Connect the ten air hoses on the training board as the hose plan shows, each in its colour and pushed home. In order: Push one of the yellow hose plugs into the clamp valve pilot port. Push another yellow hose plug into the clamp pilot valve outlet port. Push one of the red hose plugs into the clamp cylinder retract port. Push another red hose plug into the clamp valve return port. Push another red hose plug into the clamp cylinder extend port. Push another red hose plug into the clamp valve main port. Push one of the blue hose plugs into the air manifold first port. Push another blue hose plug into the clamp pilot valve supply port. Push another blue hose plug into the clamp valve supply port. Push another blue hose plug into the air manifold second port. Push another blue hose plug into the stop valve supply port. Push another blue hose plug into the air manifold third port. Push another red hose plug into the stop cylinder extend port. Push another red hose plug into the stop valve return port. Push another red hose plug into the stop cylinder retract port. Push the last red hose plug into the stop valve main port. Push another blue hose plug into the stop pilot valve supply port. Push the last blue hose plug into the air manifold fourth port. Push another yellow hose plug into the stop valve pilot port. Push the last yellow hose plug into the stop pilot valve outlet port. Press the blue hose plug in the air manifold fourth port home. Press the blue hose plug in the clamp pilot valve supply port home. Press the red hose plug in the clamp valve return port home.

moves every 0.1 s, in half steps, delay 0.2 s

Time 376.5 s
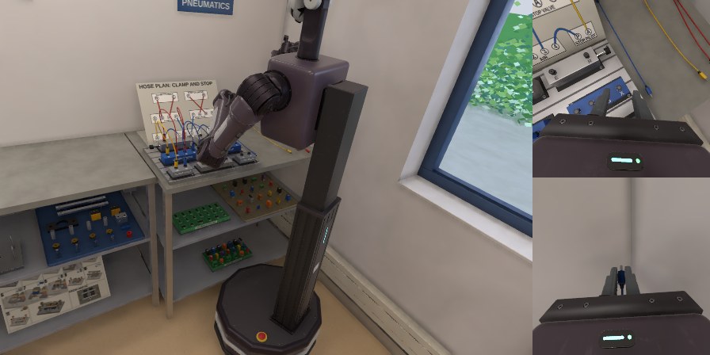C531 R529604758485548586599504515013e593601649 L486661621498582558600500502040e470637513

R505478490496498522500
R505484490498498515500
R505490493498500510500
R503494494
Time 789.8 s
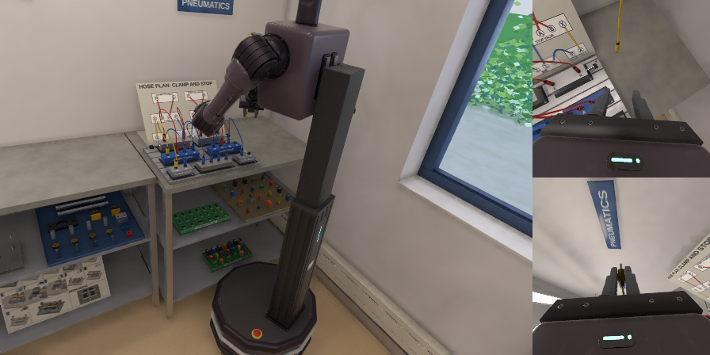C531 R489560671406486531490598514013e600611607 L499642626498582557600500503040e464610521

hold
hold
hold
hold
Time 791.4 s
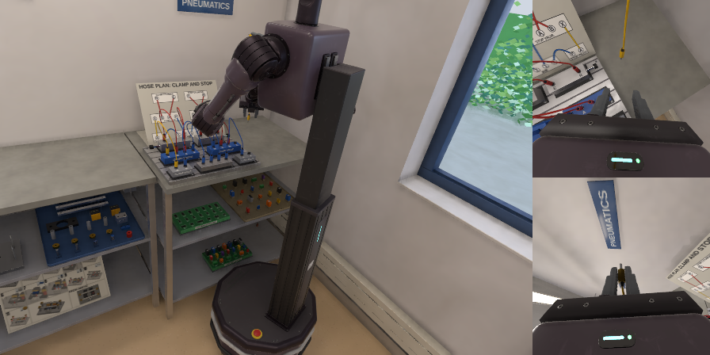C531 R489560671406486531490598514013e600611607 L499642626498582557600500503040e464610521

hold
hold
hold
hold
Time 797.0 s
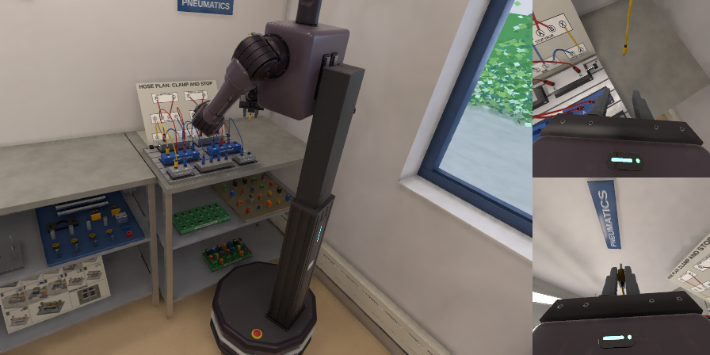C531 R489560671406486531490598514013e600611607 L499642626498582557600500503040e464610521

hold
hold
hold
hold
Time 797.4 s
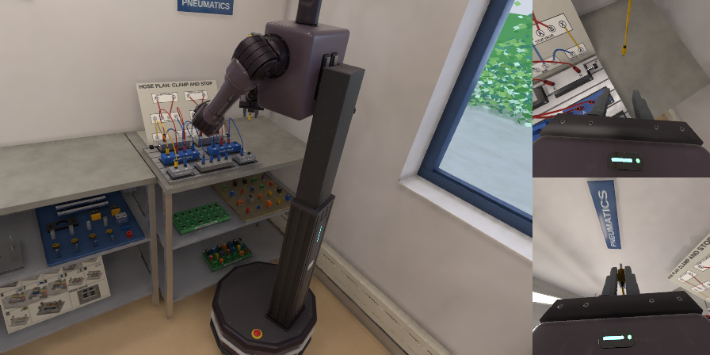C531 R489560671406486531490598514013e600611607 L499642626498582557600500503040e464610521

hold
hold
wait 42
L501510510500500500494
L500524527
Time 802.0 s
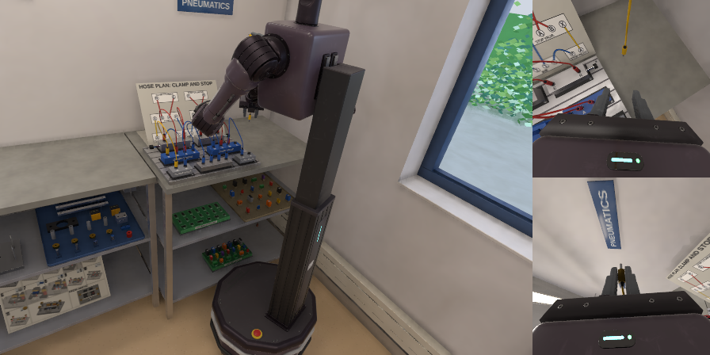C531 R489560671406486531490598514013e600611607 L499642626498582557600500503040e464610521

L498530540
L499532547501500501504
L499536550503500500500
L501536548
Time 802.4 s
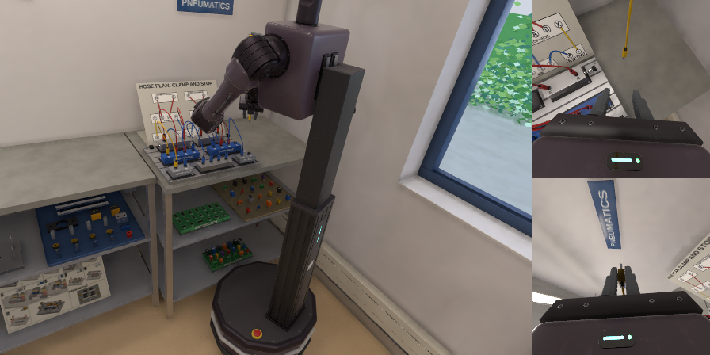C531 R489560671406486531490598514013e600611607 L498646632498582557600500503040e463608525

L501528545
L503520538e511480539
L503510521e494472532
Le479464527
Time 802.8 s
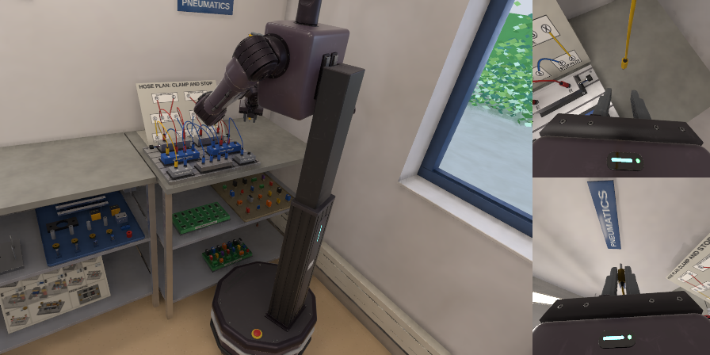C531 R489560671406486531490598514013e600611607 L498654643498582557600500504034e464604532

R500498494 Le472458526
Le475454526
L500498497500500500494e479452527
L500498506e493462528
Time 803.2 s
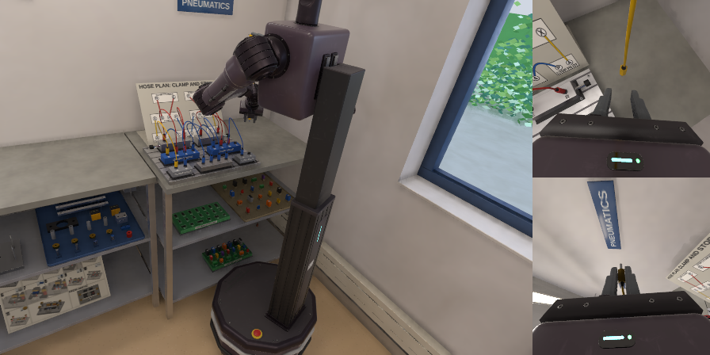C531 R489560671406486531490598514013e600611607 L499656646498582558600500504034e461597538

L501500518
L502500526
L500500527
L499498525
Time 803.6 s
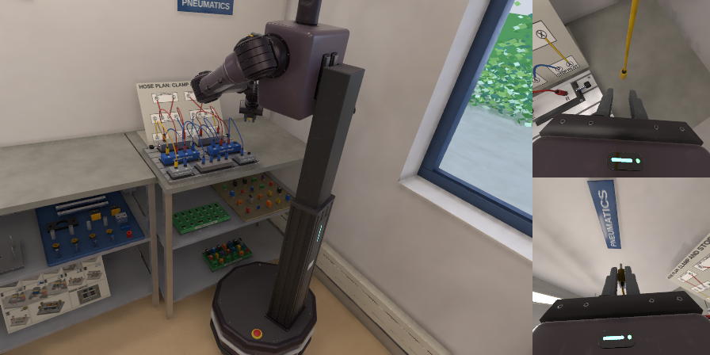C531 R489560671406486531490598514013e600611607 L499656648498582558600500504028e459590543

L500498521
L499498517
L500498511
L500498506
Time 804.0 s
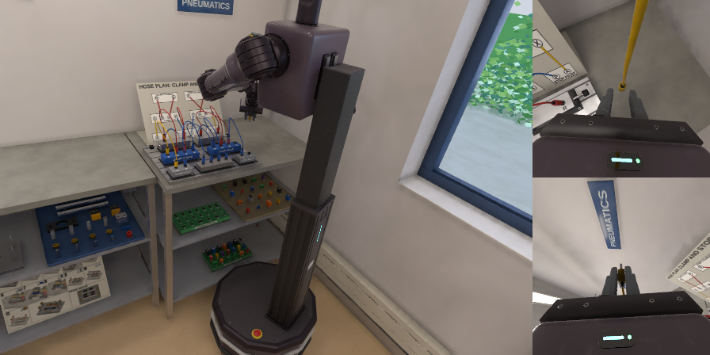C531 R489560671406486531490598514013e600611607 L499657655498582557600500503028e463588548

L500498500
hold
L502498496500500500472
hold
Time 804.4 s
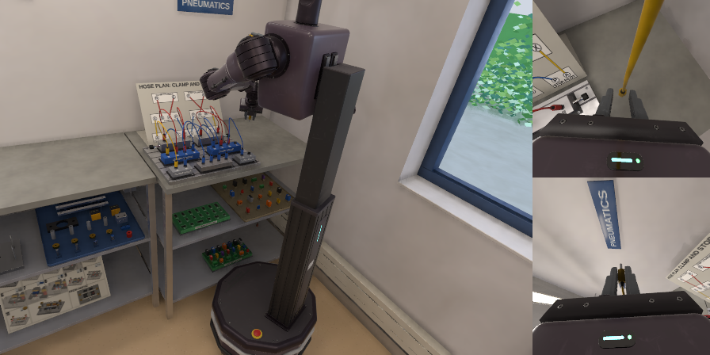C531 R489560671406486531490598514013e600611607 L498657657498582557600500504028e465588549

hold
hold
hold
hold
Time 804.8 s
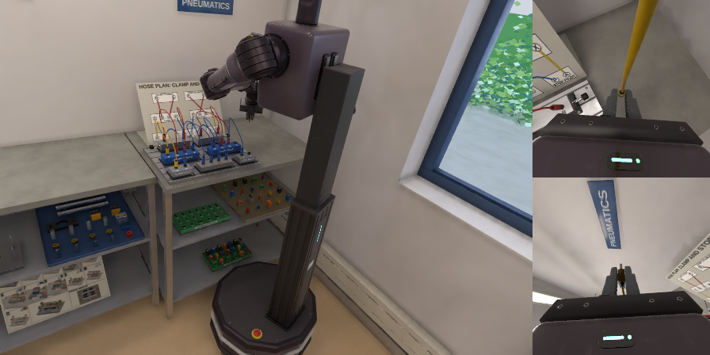C531 R489560671406486531490598514013e600611607 L499657657498582557600500504013e465588549

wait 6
R499508496496500498500 L503496492
R499518496493500495500 L505496487503498500500
R497530494489498494500 L504496483503494500500
R496540493486498491500 L504496480501492499500
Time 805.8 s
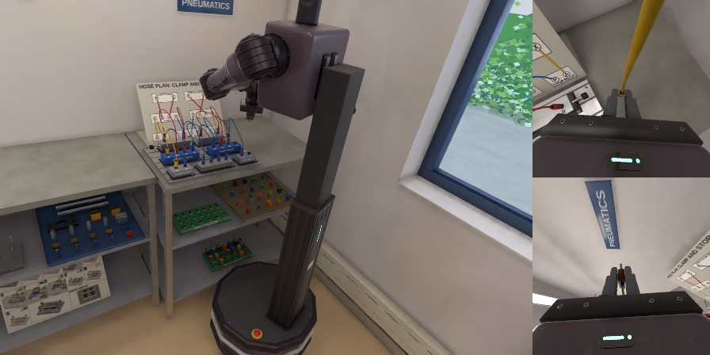C531 R489562671406488531491599512013e600611607 L499656656498582558600500504012e465588549

R496550493484500488500e502502496 L505496473501492499500
R495560494479500486500 L507498466500490500500
R489570491475500485500 L510498458500488500500e489510483
R486576488472500482500 L510498455501486499500
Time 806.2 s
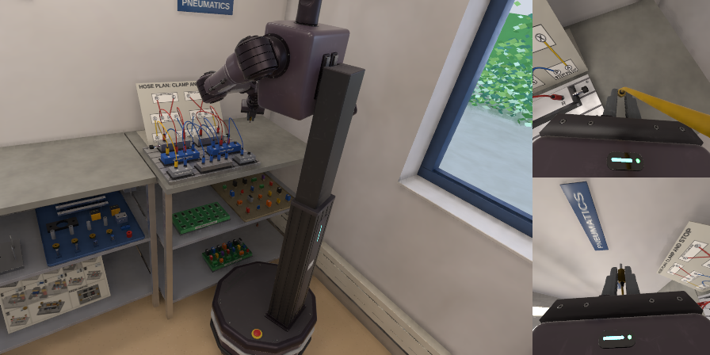C531 R488571671405498532498600501013e601611605 L500656652495581558600499510012e462590546

R488574487471502480500 L511500452503486500500
R491570484471502483500 L511502450503484500500
R492570480471504483500 L511500450500484500500
R493570477470504482500 L512502448500484500500
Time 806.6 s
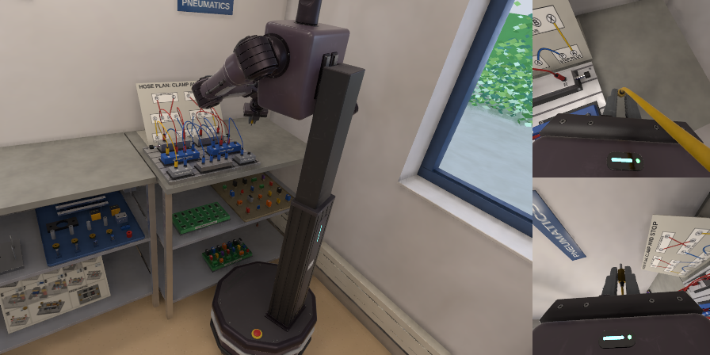C531 R485587669406517531511597480013e602610606 L502656642489580559598499520012e460593541

R490566474470504482500 L511504450501484501500
R490562471470504485500 L509508448501482501500
R490560466470504485500 L511508447500484500500
R493558460471504483500 L511508447500484500500
